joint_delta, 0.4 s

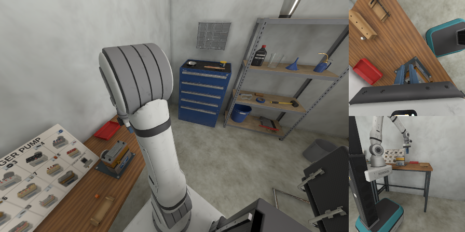R joints 16 7 121 0 46 88, 469 -115 996, 10 -3 -99, -96 24 -11, 11. Torso joints 455. Base. Head -51 40. Camera -23 84 1496, 48 -59 -64, -77 -63 0

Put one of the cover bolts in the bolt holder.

R415509507496545670500 B500500500
